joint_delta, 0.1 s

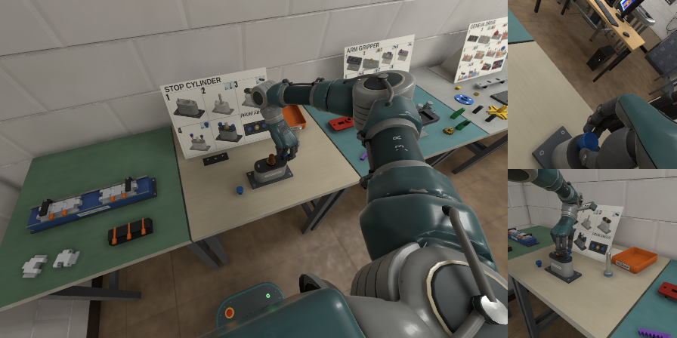R joints 87 39 -111 69 102 -104 -170, 512 -292 123, 0 0 -100, -95 -32 0, 19, tips 14 30 124, 23 63 125, 6 64 125, -10 43 56, -22 42 51. Torso joints 813. Base. Head -20 55. Camera 123 -30 673, 54 -19 -82, -34 -94 0

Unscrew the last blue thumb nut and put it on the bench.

R498501506492512497518486t500501500i500500500r500500500l500500500 B500500500
